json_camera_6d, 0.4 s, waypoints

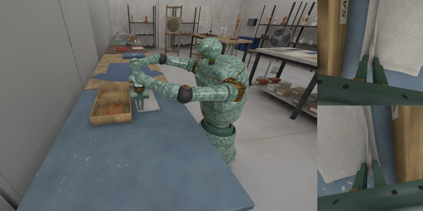R -172 -118 1172, 0 87 50, -98 10 -18, 14. L -117 14 955, 0 85 52, 98 -11 19, 12. Base. Camera 525, 1 -86 -51
{"right": {"position": [-0.172, -0.118, 1.172], "rotation": [0.205, 0.489, -0.848, -0.979, 0.102, -0.178], "gripper": 0.014}, "left": {"position": [-0.117, 0.014, 0.955], "rotation": [-0.218, -0.507, 0.834, 0.976, -0.112, 0.186], "gripper": 0.012}, "base": [0.000, 0.000, 0.000]}

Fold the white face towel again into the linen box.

{"right": {"position": [-0.182, -0.126, 1.163], "rotation": [0.205, 0.489, -0.848, -0.979, 0.101, -0.178], "gripper": 0.024}, "left": {"position": [-0.128, 0.006, 0.947], "rotation": [-0.217, -0.507, 0.834, 0.976, -0.112, 0.186], "gripper": 0.024}, "base": [0.000, 0.000, 0.000]}
